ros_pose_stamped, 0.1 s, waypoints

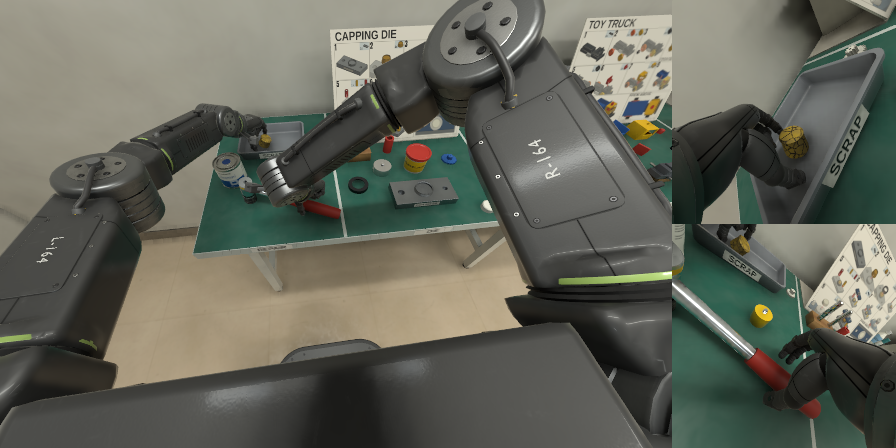R 496 18 35, 0 0 -100, 92 -40 0, 49, tips 13 8 105, 20 70 105, 5 71 106, -8 34 56, -17 32 50. L 771 150 29, 24 0 -97, -87 44 -22, 35, tips 12 -6 104, 13 -72 106, 6 -36 62, -8 -34 55, -18 -33 50. Base. Camera 124 -8 492, 54 -7 -84, -13 -99 0
right_pose: {position: {x: 0.4962, y: 0.0179, z: 0.0350}, orientation: {x: -0.835, y: -0.550, z: 0.000, w: 0.000}}
right_gripper: {position: 0.0494}
right_thumb: {thumb_x: 0.0126, thumb_y: 0.0083, thumb_z: 0.1045}
right_index: {index_x: 0.0203, index_y: 0.0701, index_z: 0.1053}
right_middle: {middle_x: 0.0049, middle_y: 0.0706, middle_z: 0.1056}
right_ring: {ring_x: -0.0084, ring_y: 0.0341, ring_z: 0.0558}
right_little: {little_x: -0.0174, little_y: 0.0324, little_z: 0.0502}
left_pose: {position: {x: 0.7709, y: 0.1504, z: 0.0290}, orientation: {x: -0.528, y: 0.841, z: -0.064, w: 0.103}}
left_gripper: {position: 0.0355}
left_thumb: {thumb_x: 0.0123, thumb_y: -0.0060, thumb_z: 0.1044}
left_index: {index_x: 0.0128, index_y: -0.0719, index_z: 0.1056}
left_middle: {middle_x: 0.0055, middle_y: -0.0362, middle_z: 0.0623}
left_ring: {ring_x: -0.0082, ring_y: -0.0339, ring_z: 0.0551}
left_little: {little_x: -0.0182, little_y: -0.0326, little_z: 0.0495}
base: {forward: 0.0000, left: 0.0000, turn_left: 0.000}

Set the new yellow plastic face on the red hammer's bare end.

right_pose: {position: {x: 0.4962, y: 0.0176, z: 0.0543}, orientation: {x: -0.835, y: -0.550, z: 0.000, w: 0.000}}
right_gripper: {position: 0.0512}
right_thumb: {thumb_x: 0.0126, thumb_y: 0.0077, thumb_z: 0.1045}
right_index: {index_x: 0.0202, index_y: 0.0697, index_z: 0.1053}
right_middle: {middle_x: 0.0048, middle_y: 0.0708, middle_z: 0.1056}
right_ring: {ring_x: -0.0085, ring_y: 0.0342, ring_z: 0.0545}
right_little: {little_x: -0.0172, little_y: 0.0324, little_z: 0.0501}
left_pose: {position: {x: 0.7688, y: 0.1506, z: 0.0615}, orientation: {x: -0.527, y: 0.841, z: -0.065, w: 0.103}}
left_gripper: {position: 0.0353}
left_thumb: {thumb_x: 0.0123, thumb_y: -0.0058, thumb_z: 0.1051}
left_index: {index_x: 0.0128, index_y: -0.0718, index_z: 0.1056}
left_middle: {middle_x: 0.0056, middle_y: -0.0362, middle_z: 0.0618}
left_ring: {ring_x: -0.0082, ring_y: -0.0337, ring_z: 0.0552}
left_little: {little_x: -0.0181, little_y: -0.0326, little_z: 0.0496}
base: {forward: -0.0006, left: -0.0006, turn_left: 0.000}
